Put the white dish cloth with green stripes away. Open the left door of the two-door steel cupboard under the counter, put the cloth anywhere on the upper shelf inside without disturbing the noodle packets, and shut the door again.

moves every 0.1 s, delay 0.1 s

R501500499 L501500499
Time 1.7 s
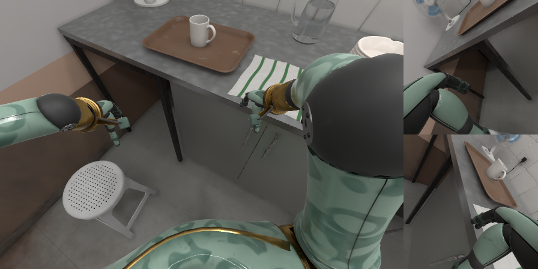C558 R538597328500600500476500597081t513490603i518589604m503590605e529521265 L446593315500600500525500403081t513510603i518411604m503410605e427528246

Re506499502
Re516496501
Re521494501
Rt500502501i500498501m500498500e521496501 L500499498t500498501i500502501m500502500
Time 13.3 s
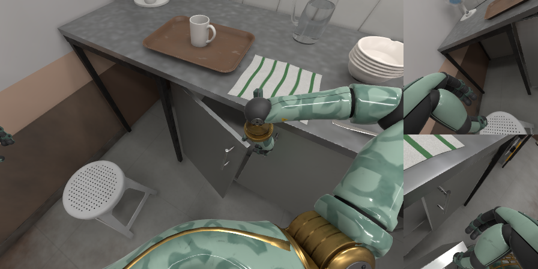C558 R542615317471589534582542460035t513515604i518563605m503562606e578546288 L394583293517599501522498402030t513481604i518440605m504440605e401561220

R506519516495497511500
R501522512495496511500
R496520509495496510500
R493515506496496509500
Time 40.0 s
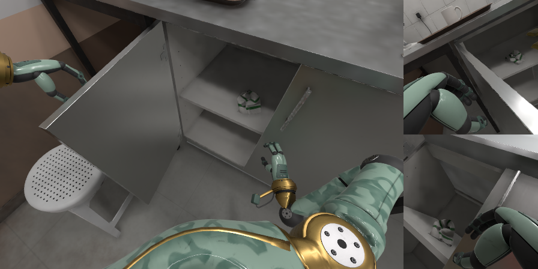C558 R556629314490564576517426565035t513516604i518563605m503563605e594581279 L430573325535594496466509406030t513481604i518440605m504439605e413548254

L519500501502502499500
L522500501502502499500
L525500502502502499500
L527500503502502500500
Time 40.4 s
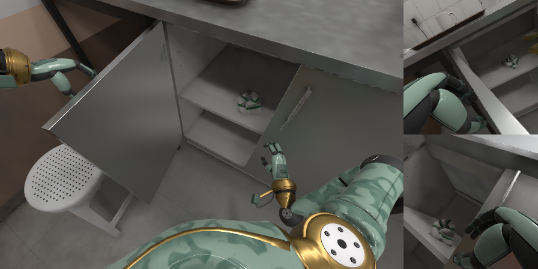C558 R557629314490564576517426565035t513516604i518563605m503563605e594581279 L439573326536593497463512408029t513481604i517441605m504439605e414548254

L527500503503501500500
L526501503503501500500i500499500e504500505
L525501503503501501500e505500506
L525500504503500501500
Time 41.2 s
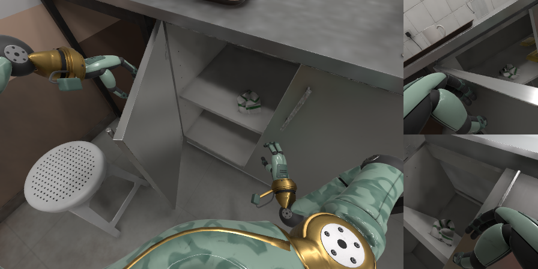C558 R556629314490564576517426565035t513516604i518563605m503563605e594581279 L461573330535594505461519410030t513481604i517440605m504439605e418544257

L524500505504500500500
L523501504504500500500
L523501504503500501500
L523500505503500501500
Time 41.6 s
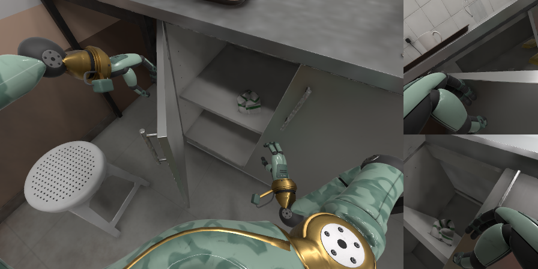C558 R556629314490564576517426565035t513516604i518563605m503563605e594581279 L472573333533594509461523411030t513481604i517440605m504439605e423541259

L523500505504500501500
L522500505503499501500
L522500505503499501500
L522500505503500501500
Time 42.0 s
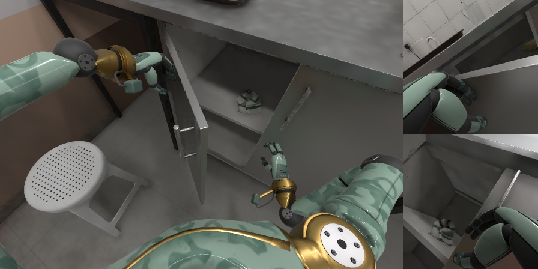C558 R556629314490564576517426565035t513516604i518563605m503563605e594581279 L482574336531594514461526412030t513481604i517440605m504439605e430538262

L522501506503500501500
L522500507503500501500
L522500507503500501500
L521501508503500501500
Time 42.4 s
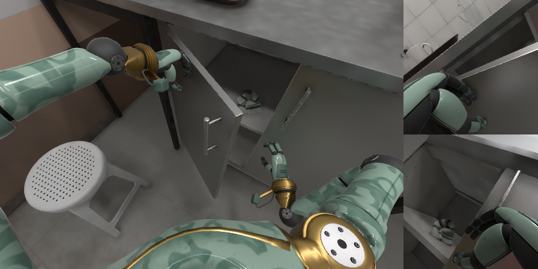C558 R556629314490564576517426565035t513516604i518563605m503563605e594581279 L493574340529594518460529413030t513481604i517440605m504439605e441536266

L521501509503500501500
L520500510503500501500
L518501510503499501500
L516501508
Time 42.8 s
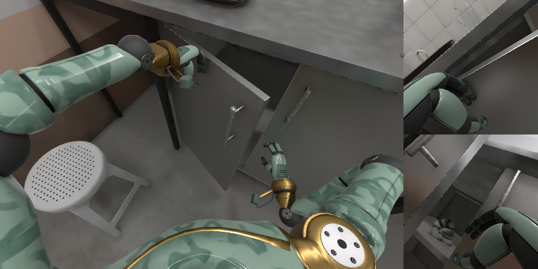C558 R556629314490564576517426565035t513516604i518563605m503563605e593581279 L502574345527594522460532414030t513481604i517439605m504439605e451538270

L509500504501500500500
L502500500
hold
hold
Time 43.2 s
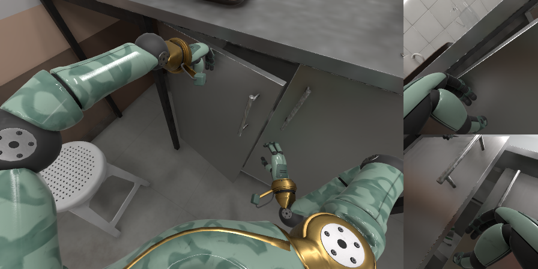C558 R556629314490564576517426565035t513516604i518563605m503563605e593581279 L506574347527594523460532414030t513481604i517439605m504439605e453539271

hold
hold
hold
L498500498
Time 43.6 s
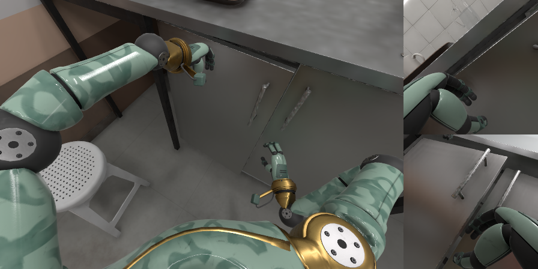C558 R556629314490564576517426565035t513516604i518563605m503563605e593581279 L506574347527594523460532414030t513481604i517439605m504439605e453539271

hold
hold
hold
Rt500492500i500509500m500508500 L492500492t500509500i500491500m500491500e491499498
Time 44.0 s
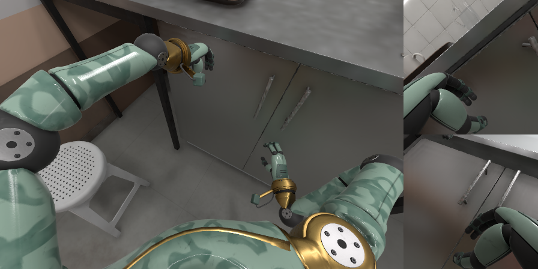C558 R556629314490564576517426565035t513516604i518563605m503563605e593581279 L505574347527594523460532414030t513481604i517439605m504439605e453539271

Rt500483500i500517500m500517500 L484500485t500518500i500483500m500483500
Rt500478500i499521501m500523500 L476499477500500501500t500522501i500476500m500478501
Rt500480499i499516500m500519500 L471499471t500521499i500479499m500479500
Ri500509499 L468500468499499501500t500514498
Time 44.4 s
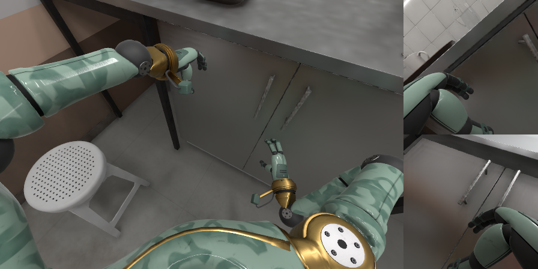C558 R556629314490564576517426565072t513497605i518583606m503582606e594581278 L498574340526594523460532414069t513500605i518418606m504421606e446534266

Ri500505498 L467501468m500493499
Ri500503499 L466501468
L467500468499500501500
L468500469499499502500
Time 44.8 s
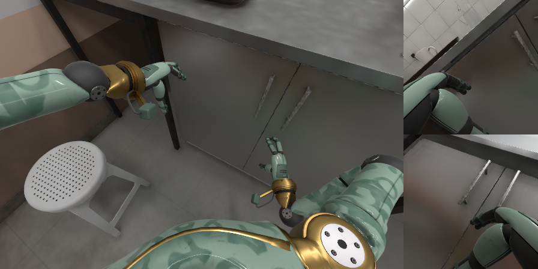C558 R556629314489564576517426565081t513490603i518588605m503589606e594581279 L483574326526594523461532414081t513510603i518412605m503411605e434528253

L471500472
L478501478
L485501485
L493501492
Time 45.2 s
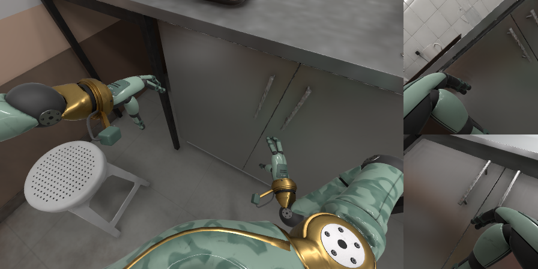C558 R556629315490564576517426565081t513489603i518589604m503589606e594581279 L473574316524594523461531413081t513511603i518412605m503411605e424528242

hold
L499500499
hold
hold
hold
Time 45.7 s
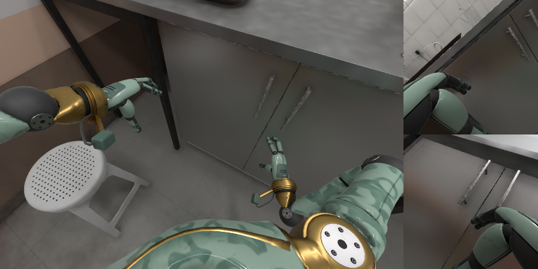C558 R556629315490564576517426565081t513489603i518589604m503589606e594581279 L472574315524594522461530413081t513511603i518412605m503411605e423528240

R499499499
R498499499 L500500499
hold
hold
R500500499
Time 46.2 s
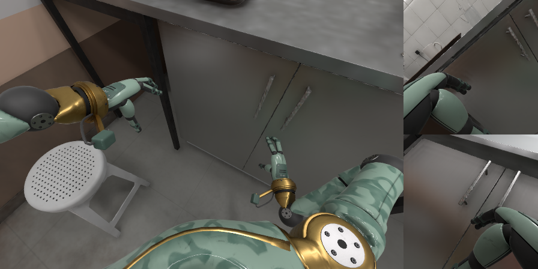C558 R556629315490564576517426565081t513489603i518589604m503589606e594581279 L472574315524594522461530413081t513511603i518412605m503411605e423528240

hold
hold
hold
hold
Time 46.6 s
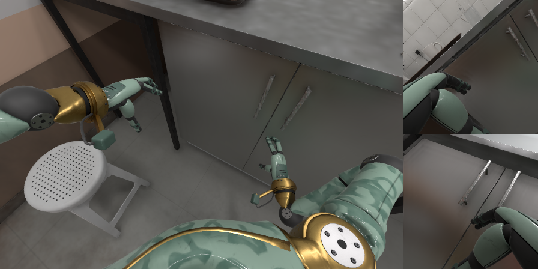C558 R556629315490564576517426565081t513489603i518589604m503589606e594581279 L472574315524594522461530413081t513511603i518412605m503411605e423528240

hold
hold
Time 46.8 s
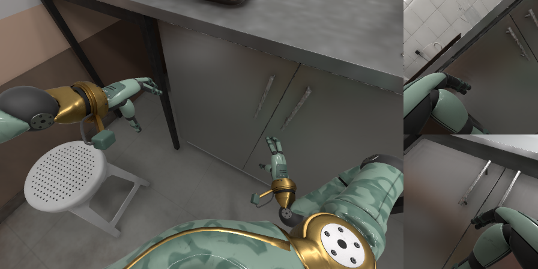C558 R556629315490564576517426565081t513489603i518589604m503589606e594581279 L472574315524594522461530413081t513511603i518412605m503411605e423528240

hold
hold
hold
hold
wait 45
done
